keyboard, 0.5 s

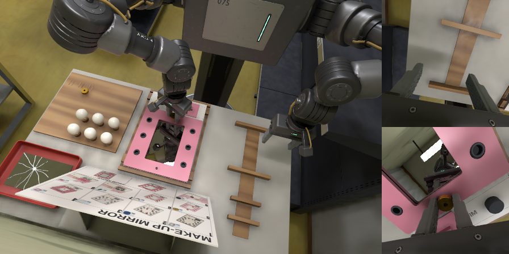R 8 723 433, 0 100 0, -79 0 61, 25. L 343 636 301, 0 100 0, -97 0 23, 74. Base. Camera 767, 9 88 47, 100 -10 0

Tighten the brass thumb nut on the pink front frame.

R> a1 s1 e58 x25
